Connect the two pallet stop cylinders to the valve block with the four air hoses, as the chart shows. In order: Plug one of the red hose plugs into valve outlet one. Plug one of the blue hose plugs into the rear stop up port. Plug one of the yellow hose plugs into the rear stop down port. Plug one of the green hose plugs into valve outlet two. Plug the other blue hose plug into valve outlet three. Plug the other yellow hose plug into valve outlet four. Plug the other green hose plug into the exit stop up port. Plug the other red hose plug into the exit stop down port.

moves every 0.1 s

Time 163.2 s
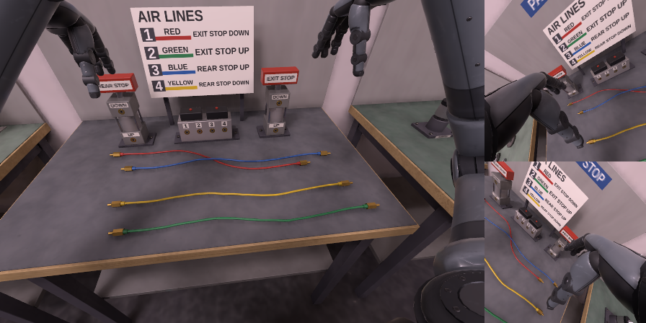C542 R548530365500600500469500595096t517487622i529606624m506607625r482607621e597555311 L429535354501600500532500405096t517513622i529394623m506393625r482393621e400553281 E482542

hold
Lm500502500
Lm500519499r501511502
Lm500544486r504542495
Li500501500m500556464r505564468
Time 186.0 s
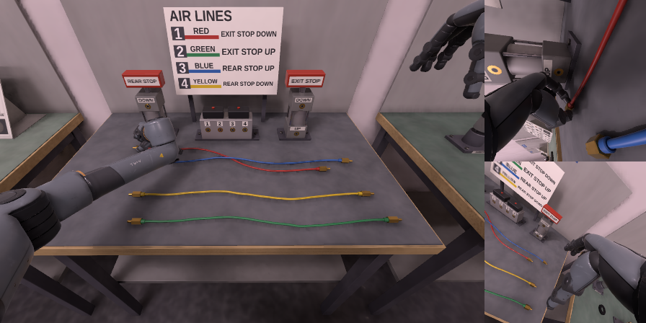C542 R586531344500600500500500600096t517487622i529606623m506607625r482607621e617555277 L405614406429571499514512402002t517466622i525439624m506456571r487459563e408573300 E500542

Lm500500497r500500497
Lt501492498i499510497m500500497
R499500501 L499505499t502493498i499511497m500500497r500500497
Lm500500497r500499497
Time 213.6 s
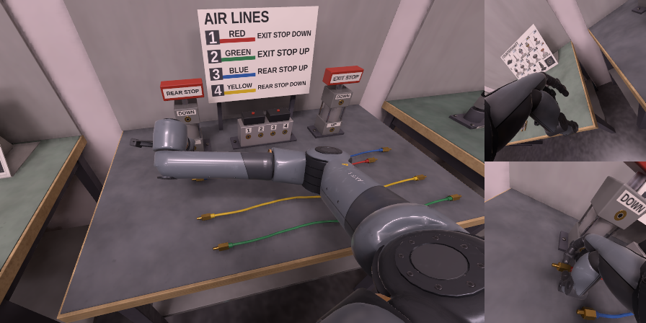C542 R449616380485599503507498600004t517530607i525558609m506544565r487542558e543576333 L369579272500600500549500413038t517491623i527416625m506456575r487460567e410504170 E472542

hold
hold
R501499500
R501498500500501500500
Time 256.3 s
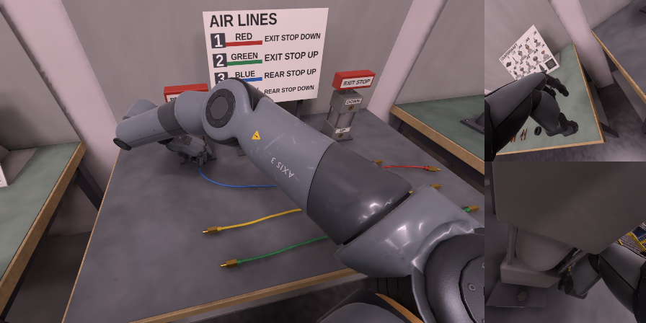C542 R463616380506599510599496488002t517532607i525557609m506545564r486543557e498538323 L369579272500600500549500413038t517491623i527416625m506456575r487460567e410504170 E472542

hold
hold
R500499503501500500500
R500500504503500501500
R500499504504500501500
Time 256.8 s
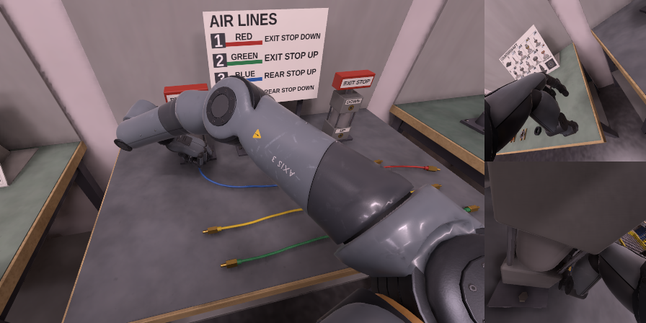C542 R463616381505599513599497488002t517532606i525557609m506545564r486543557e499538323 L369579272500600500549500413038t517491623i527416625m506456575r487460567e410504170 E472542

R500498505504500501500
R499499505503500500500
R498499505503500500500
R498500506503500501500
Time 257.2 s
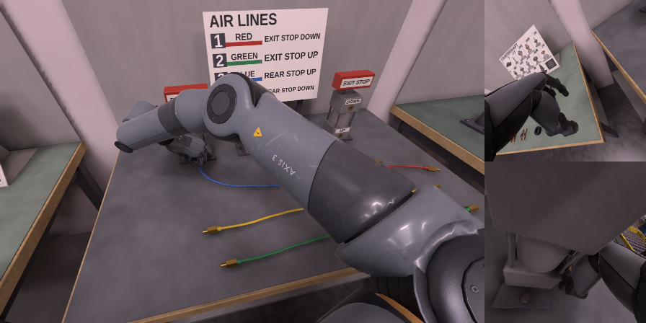C542 R463616382504598517599498488002t516533606i525557609m506545564r486543557e499537323 L369579273500600500549500413038t517491623i527416625m506456575r487460567e410504170 E472542

R498500506
R498499507
R498499508
R498500508
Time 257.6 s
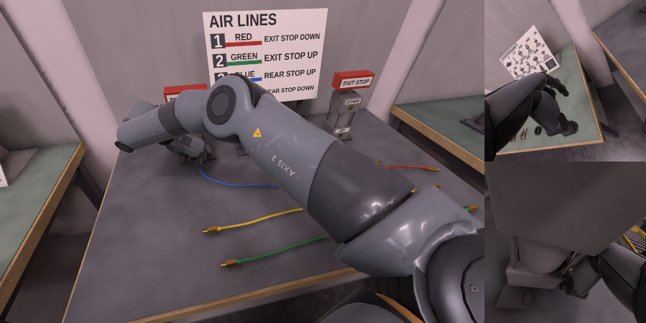C542 R463616383504598518599498488001t515533606i525557609m506545564r486543557e499537324 L369579273500600500549500413038t517491623i527416625m506456575r487460567e410504170 E472542

R498500507
R498500507
hold
hold
Rt507512495i499485490
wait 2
R499500505
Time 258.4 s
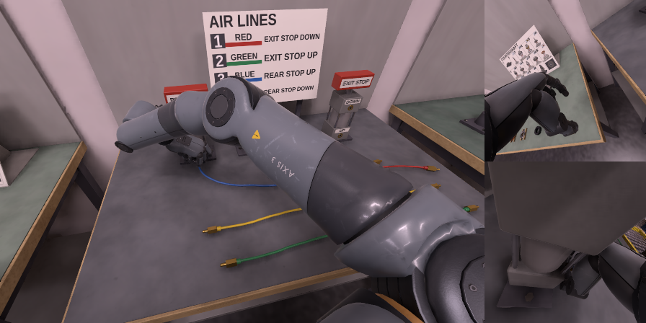C542 R462616383504598518599498488001t515534606i525557609m506545564r486543557e498538324 L369578273500600500549500413038t517491623i527416625m506456575r487460567e410504171 E472542

R499500503
R500500501e498495498
R500500500t505509497i499488493
R500500500t502503499i500496498
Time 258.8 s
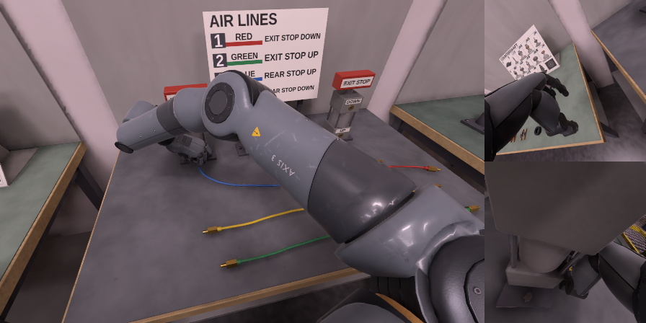C542 R463616382504598518599498488001t516533606i525557609m506545564r486543557e498535323 L369579272500600500549500413038t517491623i527416625m506456575r487460567e410504170 E472542

R500500499t499500500i500501500
R500500497t499499500i500501500
R501501495t499499500i500501500
R501500493t500498500i500502500
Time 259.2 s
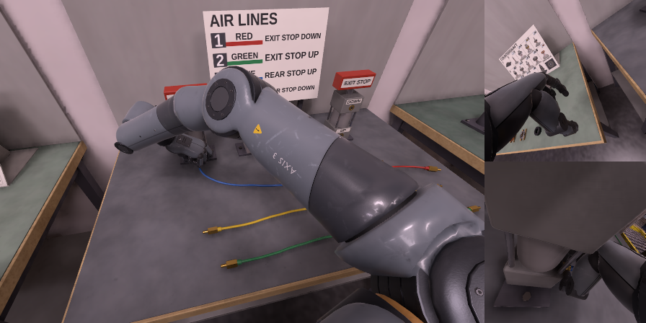C542 R463616381504598518599498488004t515532606i525560610m506545564r486543557e499534322 L369579272500600500549500413038t517491623i527416625m506456575r487460567e410504170 E472542

R502499493t500495500i500506499m500500502r500499501
R502499494t502494501i501507499m500499505r500499505e498491497
R502500495t502497501i501505499m500498507
Rt502500501i500501500m500499508r500499505e496495496
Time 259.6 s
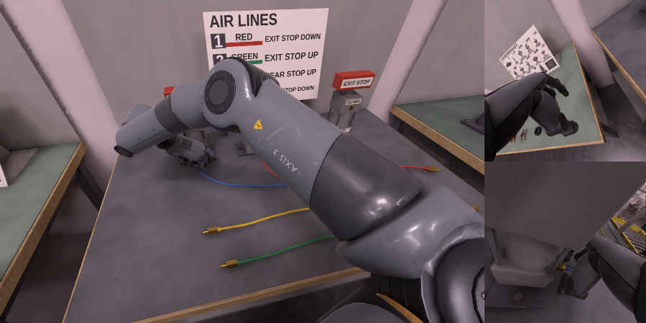C542 R464616378504598518599499488012t516526607i526566609m506544568r487542560e499531322 L369579272500600500549500413038t517491623i527416625m506456575r487460567e410504170 E472542

Rm500500506r500499505
Rm500501504
Rt500502500i500498500r500499504
Rt500504500i499495500m500500501
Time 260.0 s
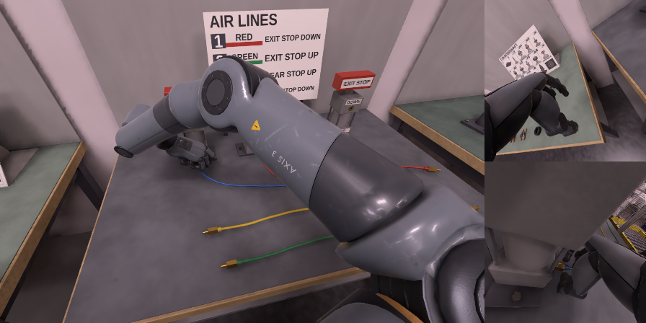C542 R464616378504598518599498488010t517528607i526565609m506544574r487541565e498530321 L369579272500600500549500413038t517491623i527416625m506456575r487460567e410504170 E472542

Rm500500501
R500500499t500503500i499495500
Rt500502500i499495500
Rt500502500i499495500
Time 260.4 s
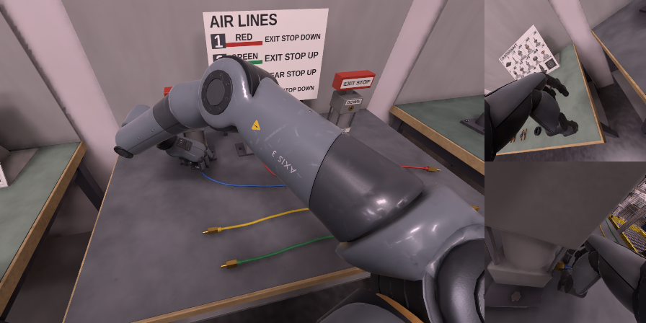C542 R464616378504598518599498488004t517531608i525559609m506544575r487540567e498530321 L369579272500600500549500413038t517491623i527416625m506456575r487460567e410504170 E472542

Rt500502500i499495500
Rt500503500i500500499
Rt500501500i500501499
Rt501504498i500494497m500500499r500500499
Rt502509495i499488494m500500497r500500497
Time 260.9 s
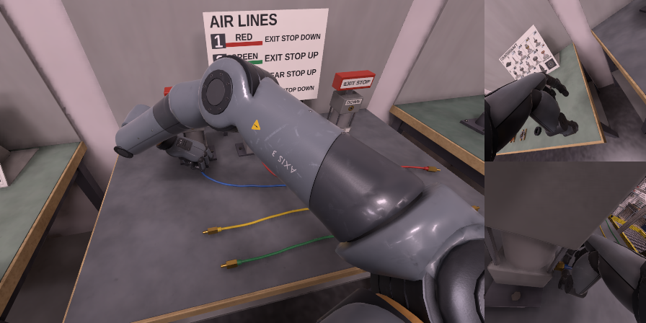C542 R464616378504598518599498488000t517534607i525556609m506544575r487540566e498530321 L369579272500600500549500413038t517491623i527416625m506456575r487460567e410504170 E472542

Rt501507496i499490495
Rt501507497i499491496m500500497r500500497
Rm500500497r500500497
Rt502508497m500500497r500500497
Rm500500497r500500497
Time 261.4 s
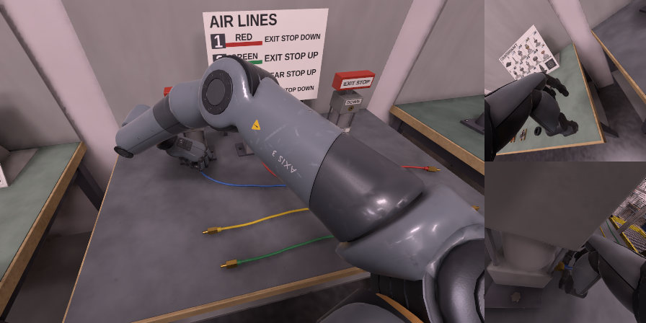C542 R464616378504598518599498488000t517534607i525555609m506544570r487540562e498530321 L369579272500600500549500413038t517491623i527416625m506456575r487460567e410504170 E472542

R500500501t502509496i499491495m500500497r500500497
R499500503m500500497
R499500504m500500497r500501497
R499500504t502510495i499489493m500500497
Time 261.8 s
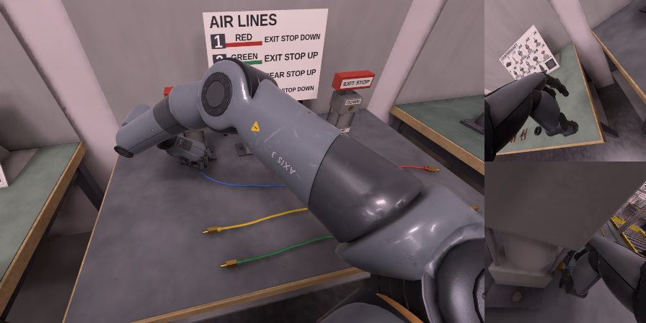C542 R464616378504598518599498488000t516535607i525555609m506544566r487541559e498531321 L369579272500600500549500413038t517491623i527416625m506456575r487460567e410504170 E472542

R498500505t503512495i499488493m500500497
R498500506t504513494i499487492m500501498r500501499
R498499506i499486491
R497499507r500501499
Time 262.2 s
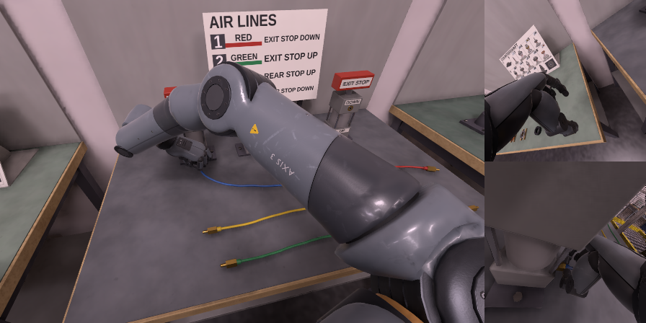C542 R463617379504598518599498488000t516536606i525555609m506545564r487542557e498532322 L369579273500600500549500413038t517491623i527416625m506456575r487460567e410504170 E472542

R497499508
R497499509
hold
R498499505
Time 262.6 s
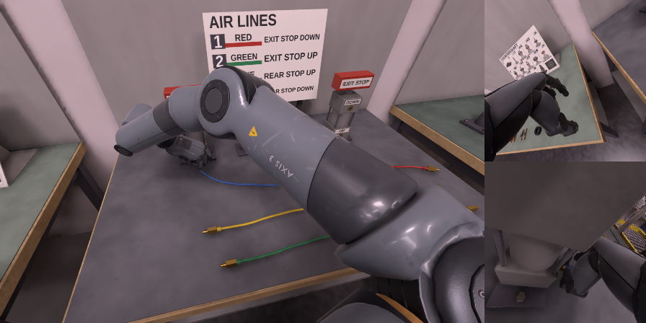C542 R463617380504598518599498488000t516536606i525555609m506545564r486543556e497533322 L369579273500600500549500413038t517491623i527416625m506456575r487460567e410504170 E472542

hold
hold
hold
R498500504t504509496i499488493
R498500502t504507497i499490494
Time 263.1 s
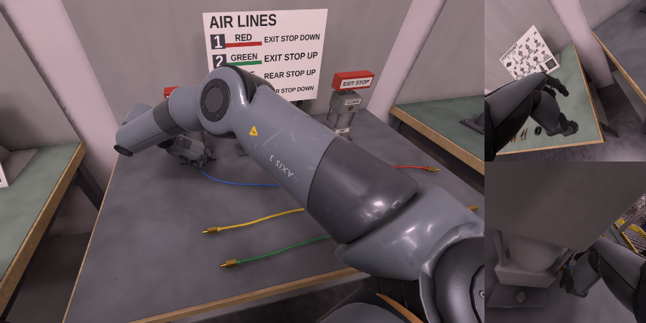C542 R463616380504598518599498488000t516536606i525555609m506545564r486543556e497533322 L369579273500600500549500413038t517491623i527416625m506456575r487460567e410504170 E472542

R499500500t503506498i499491495
R500500498t503505498i499492495
R500500497t502504498i499492496
R500500497t502504498i499493496
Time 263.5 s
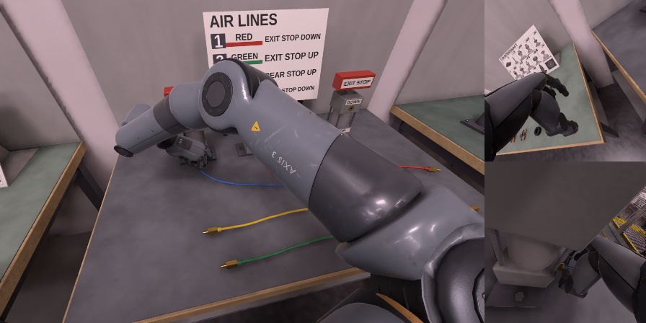C542 R464616378504598518599499488000t517534607i525555609m506545564r486543556e498531321 L369579272500600500549500413038t517491623i527416625m506456575r487460567e410504170 E472542

hold
Rt501503499i499495498
Rt500501499i500498499
Rt500499500i500501500
Ri500501500
Rt500498500i500502500
Rt500498500i500502499
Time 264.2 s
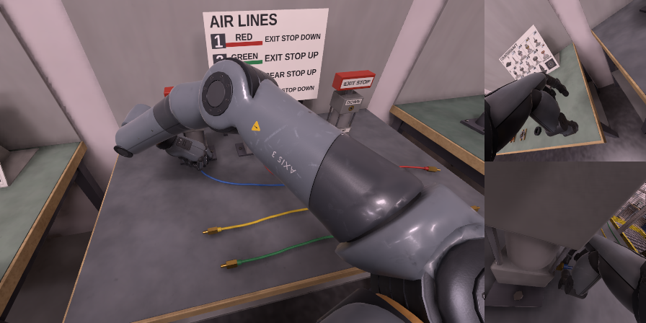C542 R464616378504598518599498488002t517533607i525557610m506545564r486543556e498531321 L369579272500600500549500413038t517491623i527416625m506456575r487460567e410504170 E472542

Rt500495500i501506499m500500502r500499502
Rt500497500i501507499m500499505r500499505
Rt500499501m500498507r500498507
Ri500502500m500499508r500498506
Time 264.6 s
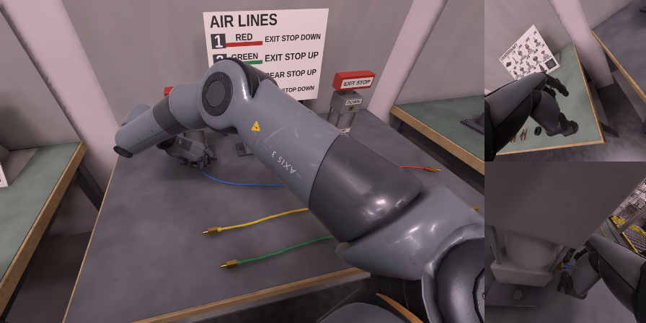C542 R464616378504598518599498488008t517529607i526564608m506544568r487541561e498531321 L369579272500600500549500413038t517491623i527416625m506456575r487460567e410504170 E472542

Rt500497500i500503500m500500506r500499505
R501499500t500495500i500504500r500500504
R501498499t500495500m500500502
R500498498
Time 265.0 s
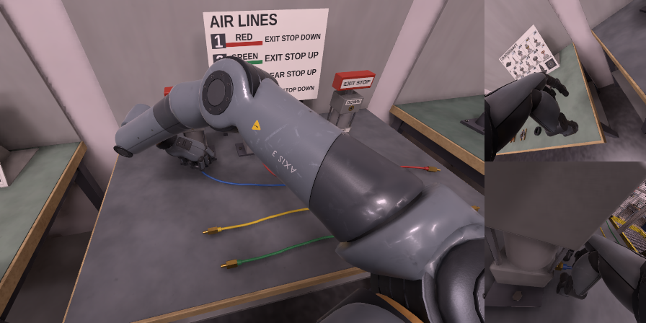C542 R464616378504598518599498488014t517525607i526568609m506544574r487540566e499530321 L369579272500600500549500413038t517491623i527416625m506456575r487460567e410504170 E472542

R500498497m500500501
R499496494e495491494
R499494490e492486489
R499491487e493483488
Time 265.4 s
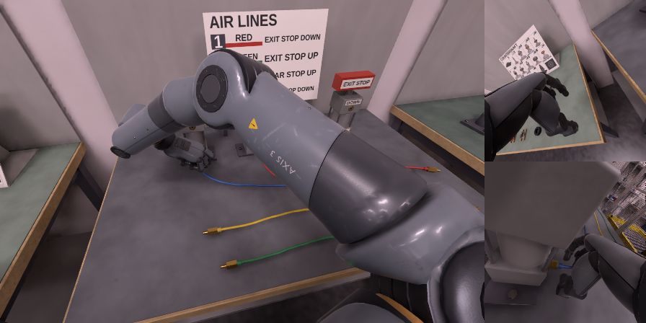C542 R463615375504598518599499488015t517524608i526568609m506544575r487540567e497527319 L369579272500600500549500413038t517491623i527416625m506456575r487460567e410504170 E472542

R501489486e495481488
R500489487500498500500
R500492488500496500500
R501494490500493500500
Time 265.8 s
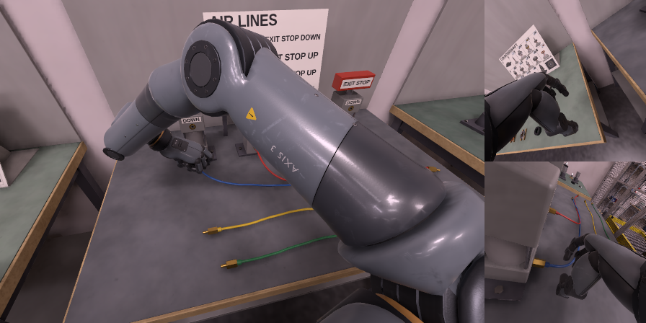C542 R463610370503598519600499491015t517524608i526568609m506544575r487540567e496519314 L369579272500600500549500413038t517491623i527416625m506456575r487460567e410504170 E472542

R502494490500489500500e509482497
R502494489500487500500
R502494489500487500500
R503494489500487500500
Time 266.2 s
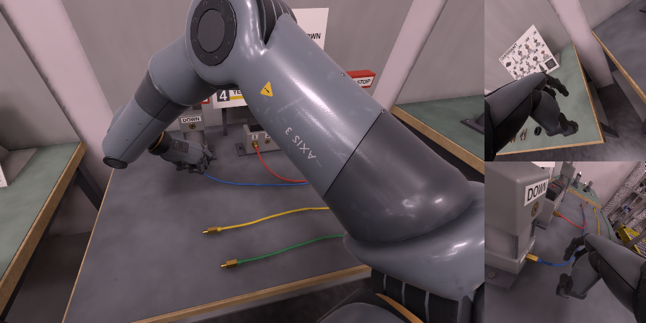C542 R464608365499598519600499509015t517524608i526568609m506544575r487540567e500510312 L369579272500600500549500413038t517491623i527416625m506456575r487460567e410504170 E472542

R503494490500486500500
R504493491500486500500
R504493491500487501500
R503495491500487501500
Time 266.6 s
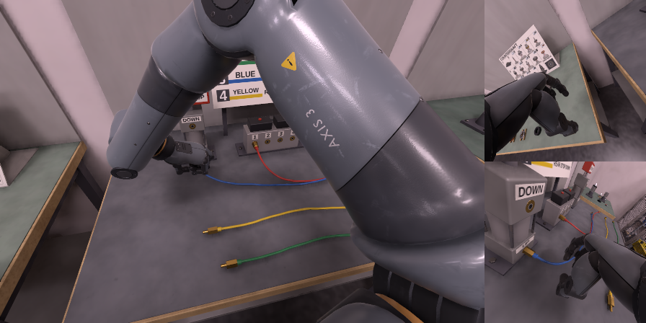C542 R466605361495598519595499530015t517524608i526568609m506544575r487540567e504501308 L369579272501600500549500413038t517491623i527416625m506456575r487460567e410504170 E472542

R503496491500487500500
R503496493500486500500
R502497494500486500500e507486491
R502498494500487500500
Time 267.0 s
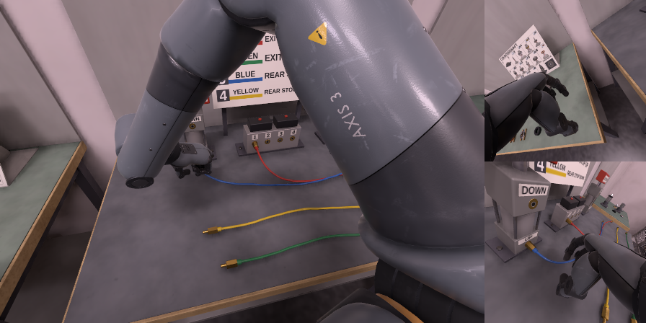C542 R467603357491598517587499550015t517524608i526568609m506544575r487540567e507495305 L369579272500600500549500413038t517491623i527416625m506456575r487460567e410504170 E472542

R502497495500487500500
R502497496500487501500
R502498496500487501500
R502499497500487500500
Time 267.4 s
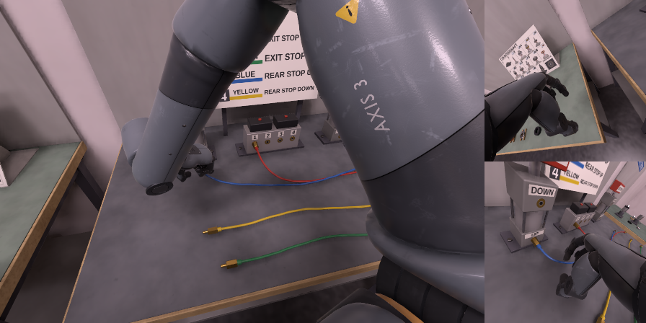C542 R468602355487598515575500566015t517524608i526568609m506544575r487540567e511491302 L369579272500600500549500413038t517491623i527416625m506456575r487460567e410504170 E472542

R502499498500488500500
R501499498500489500500
R501499498500490500500
R501499499500492501500e512497505
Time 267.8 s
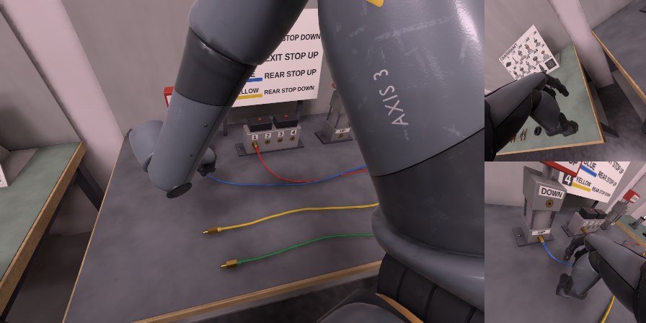C542 R468602355485598513563499578015t517524608i526568609m506544575r487540567e514488301 L369579272500600500549500413038t517491623i527416625m506456575r487460567e410504170 E472542

R501500500500493501500e514500509
R501500501500494500500e511501508
R501500501500496500500e510501507
R500499500500497500500e509501507
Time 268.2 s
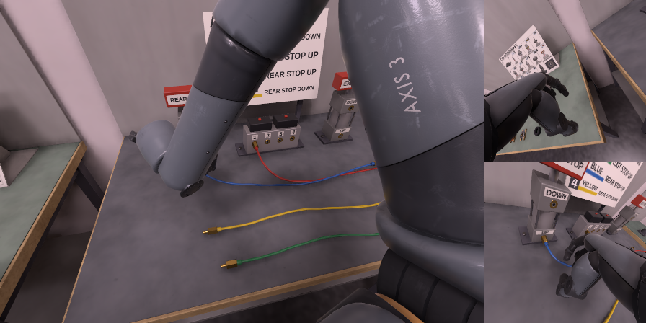C542 R469602355483598511555500583015t517524608i526568609m506544575r487540567e519488304 L369579272500600500549500413038t517491623i527416625m506456575r487460567e410504170 E472542

R501499499
Re505501504
hold
hold
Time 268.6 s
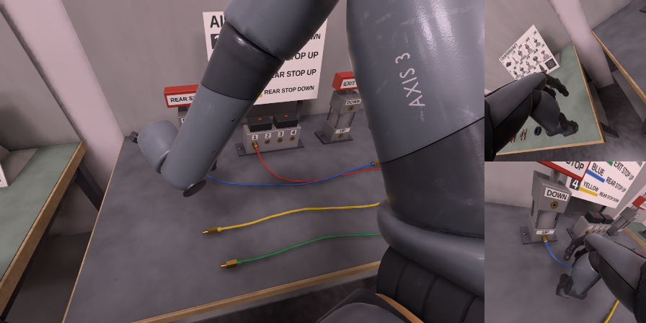C542 R469602355483598511554500584015t517524608i526568609m506544575r487540567e521489306 L369579272500600500549500413038t517491623i527416625m506456575r487460567e410504170 E472542

hold
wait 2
R499500500
hold
hold
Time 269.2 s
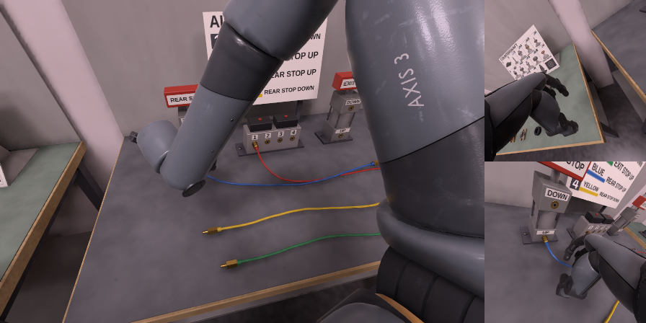C542 R469602355483598511554500584015t517524608i526568609m506544575r487540567e521489306 L369579272500600500549500413038t517491623i527416625m506456575r487460567e410504170 E472542

hold
L500499500
Re499498501 L500497500e500497500
R500501500e497497503 L500494500e500494500
Re495495504 L500491500e500491500
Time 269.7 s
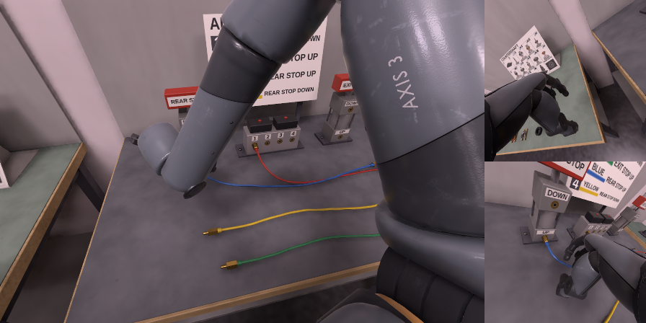C542 R468604355483598511554500584015t517524608i526568609m506544575r487540567e520490307 L369579272500600500549500413038t517491623i527416625m506456575r487460567e410505170 E472542

Re494494504 L500489500e500488500
Re492493504 L500486500e500485500
Re491492505 L500484500e500483500
Re491491506 L500482500e500482500
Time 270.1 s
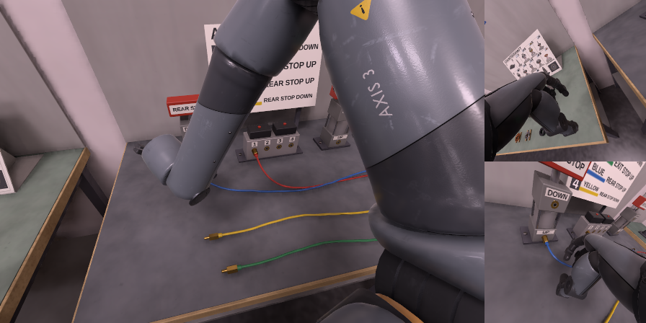C542 R469610355483598511554500584015t517524608i526568609m506544575r487540567e517494309 L369579272500600500549500413038t517491623i527416625m506456575r487460567e410505170 E472542

Re491492507 L501481500e500481500
Re491492507 L501480500e500481500
Re494493509 L500479500e500481500
Re507501523 L500479500e500481500
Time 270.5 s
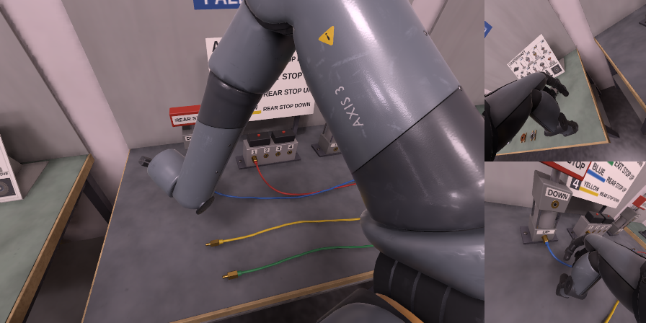C542 R469619355483598511554500584015t517524608i526568609m506544575r487540567e513499312 L369578272500600500549500413038t517491623i527416625m506456575r487460567e410505170 E472542

Re519508533 L500479500e500480500
Re519511531 L501481501e500480500
Re515509525 L501482501e499481500
R500500500e511507519 L500484499e499481501
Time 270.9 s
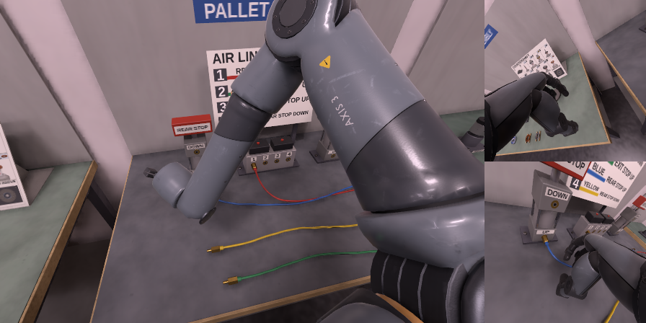C542 R469628355483598511554500584015t517524608i526568609m506544575r487540567e520512325 L369579272500600500549500413038t517491623i527416625m506456575r487460567e410506169 E472542

Re508505514 L499486499e500483501
R500499500e506504510 L500488499e500488500
Re505502506 L500490500e500491500
L500493500
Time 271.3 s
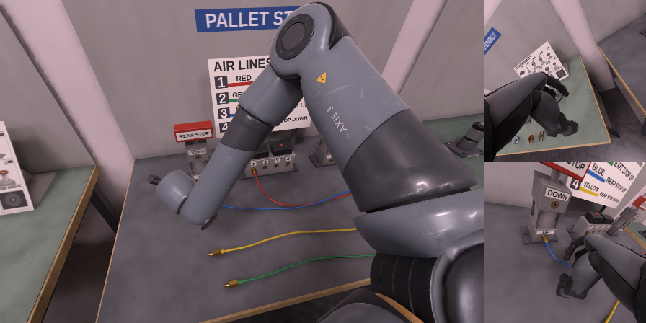C542 R469632355483598511554500584015t517524608i526568609m506544575r487540567e523519330 L369579272500600500549500413038t517491623i527416625m506456575r487460567e410505170 E472542

hold
hold
L500499500
hold
hold
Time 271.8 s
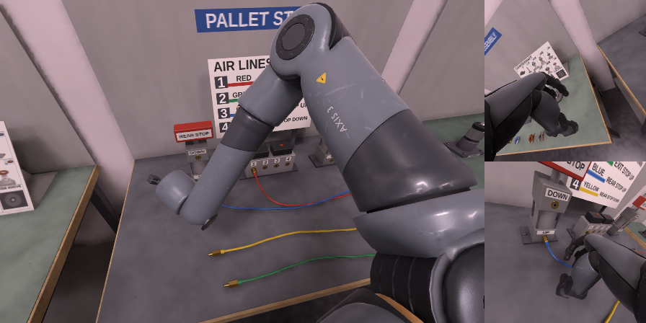C542 R469632355483598511554500584015t517524608i526568609m506544575r487540567e523519330 L369578272500600500549500413038t517491623i527416625m506456575r487460567e411504170 E472542

R501500499
R502501497500498500500e505502504
R503502493500497500500e509506506
R507505486500494500500e515510508
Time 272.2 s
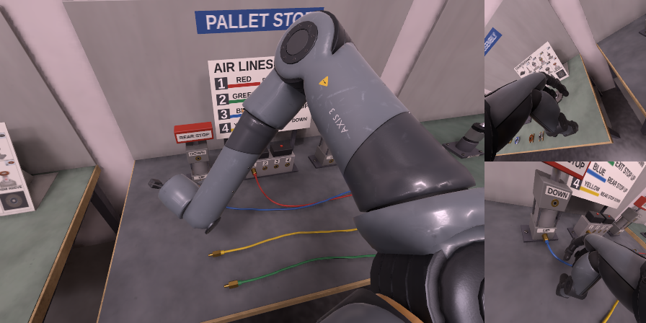C542 R470634353483598511551500586015t517524608i526568609m506544575r487540567e525521331 L369579272500600500549500413038t517491623i527416625m506456575r487460567e410504170 E472542

R511508480500491500500e519513508
R512509475500489500500e520514508
R512510470500487500500e522519509
R512511470500486500500e524523510
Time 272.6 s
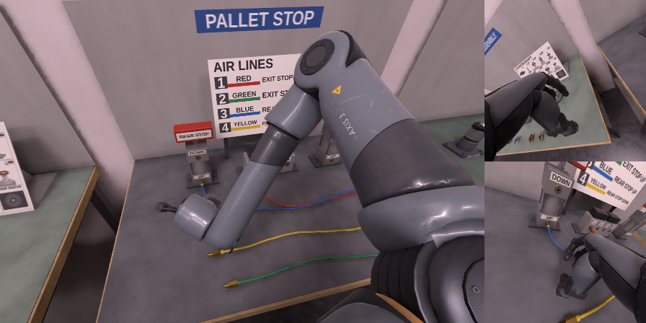C542 R475638341482598508535499594015t517524608i526568609m506544575r487540567e533527335 L369579272500600500549500413038t517491623i527416625m506456575r487460567e410504170 E472542

R513513470500487500500e524527509
R514514471500487500500e524528506
R514513472500487500500e524528504
R512511475500488500500e522525503
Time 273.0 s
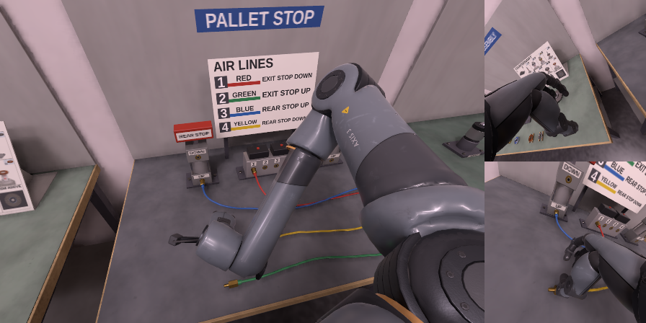C542 R481643328481598504516499599015t517524608i526568609m506544575r487540567e544539337 L369579272500600500549500413038t517491623i527416625m506456575r487460567e410504170 E472542

R510509478500490500500e517522501
R508507483500493500500e513517500
R505504490499496500500
R502502496499498500500
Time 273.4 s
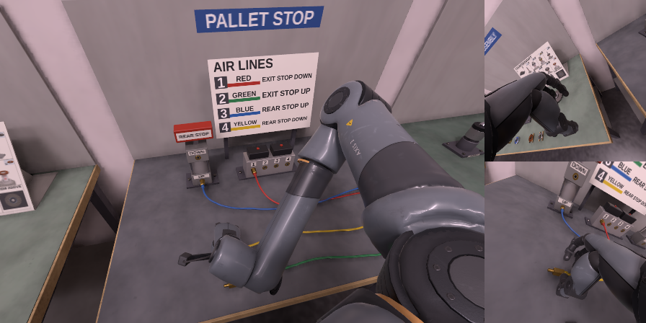C542 R483645322481598502506499600015t517524608i526568609m506544575r487540567e549546338 L369579272500600500549500413038t517491623i527416625m506456575r487460567e410504170 E472542

hold
hold
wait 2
R500501500e505506500
R500503500500499500500
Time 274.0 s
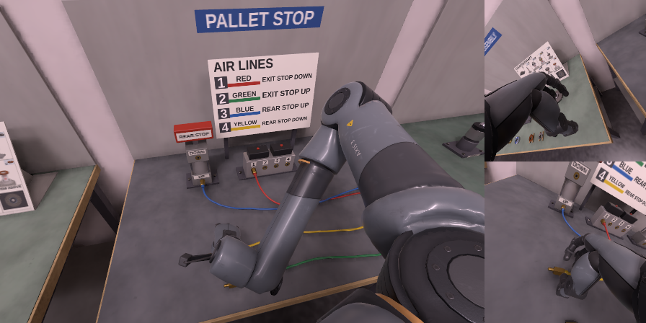C542 R484646322481598501506500600015t517524608i526568609m506544575r487540567e550547338 L369579272500600500549500413038t517491623i527416625m506456575r487460567e410504170 E472542

R501506501501498500500e506510499
R502508501500497500500e507512499
R501509500500498500500e507511499
R501510500500499500500e505512499
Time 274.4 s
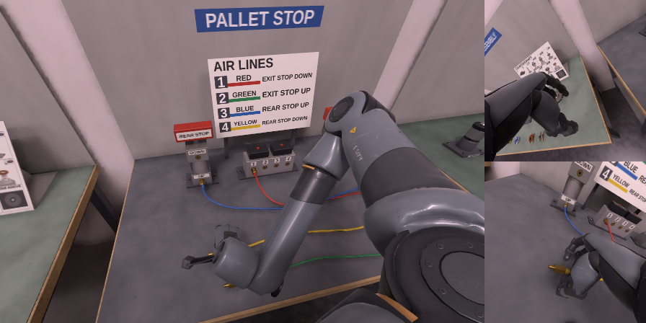C542 R484649323481598501503499600015t517524608i526568609m506544575r487540567e553551337 L369578272500600500549500413038t517491623i527416625m506456575r487460567e410504170 E472542

R500510499500499500500e504514498
R500509499
R500507499e504511498
R500505500
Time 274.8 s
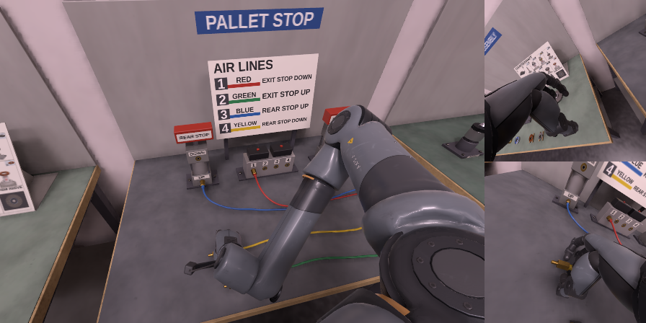C542 R484654322481598501502499600015t517525607i526568609m506544575r487540567e555557337 L369580272500600500549500413038t517491623i527416625m506456575r487460567e410504170 E472542

hold
Rt500499501
Re502505499
hold
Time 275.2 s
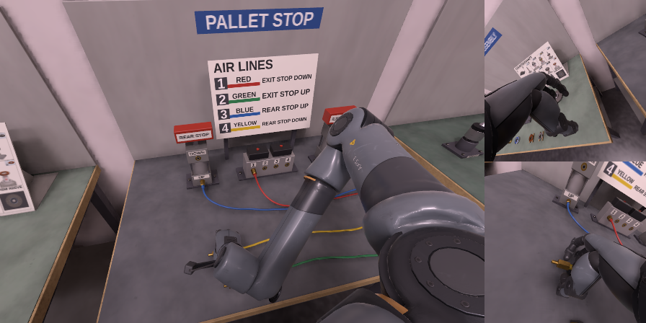C542 R484654322481598501502500600015t517525607i526568609m506544575r487540567e556558337 L369579272500600500549500413038t517491623i527416625m506456575r487460567e410504170 E472542

hold
Rt500499502
Rt500502501i500498500
Rt500504501i499496500
hold
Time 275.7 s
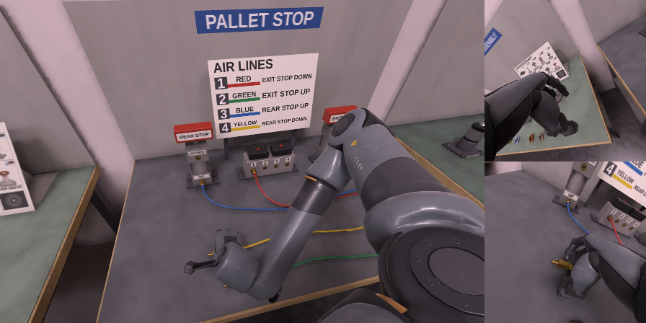C542 R484653322481598501502500600013t517525607i526567609m506544575r487540567e556558337 L369579273500600500549500413038t517491623i527416625m506456575r487460567e410504170 E472542

Rt500504501i499496501
Ri499496501
Ri499495500
Rt500502501i499495500
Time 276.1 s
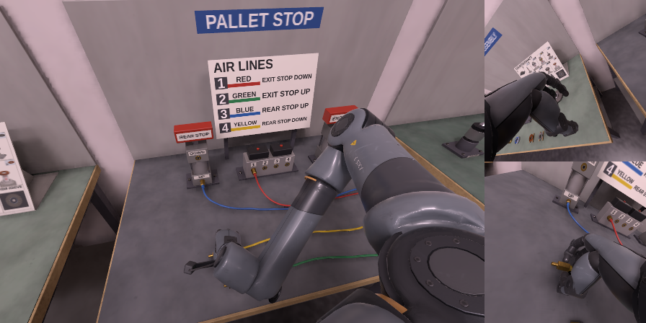C542 R484653322481598501502500600007t517529607i525562609m506544575r487540567e556558337 L369579272500600500549500413038t517491623i527416625m506456575r487460567e410504170 E472542

Rt500503501i500495500
R501503501t500499500i500499499
Rt500502499i500498498m500500499r500500499
Rt501504498i500495497m500500497r500500497
